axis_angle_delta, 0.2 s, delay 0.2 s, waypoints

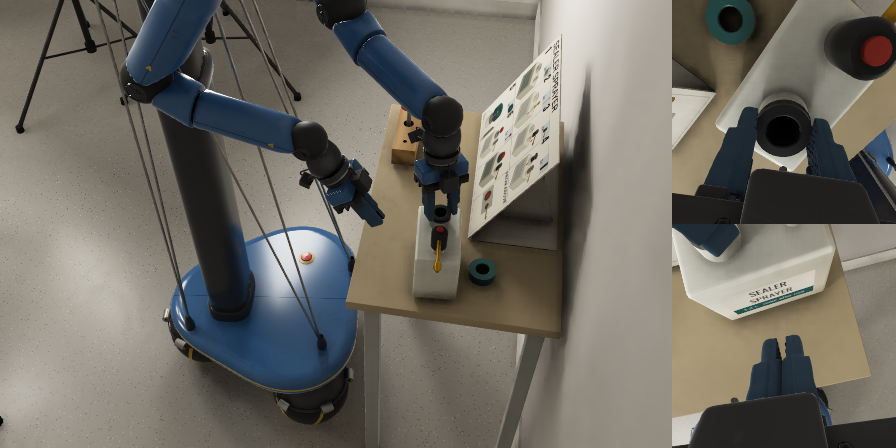R 297 -262 162, 56 -12 -82, -21 -98 0, 5. L 428 -240 165, 5 -13 -99, -93 -37 0, 40. Base. Camera 316 -1287 1326, -6 65 -76, 100 5 -4

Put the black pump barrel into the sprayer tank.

right position: 0.0 -0.1 0.0; rotation: -0.43 0.62 0.66 0.3; gripper: 0.7
left position: 0.0 0.0 -0.2; rotation: 0.95 -0.29 -0.07 0.7; gripper: 5.4
base: 0.0 0.0 0.0
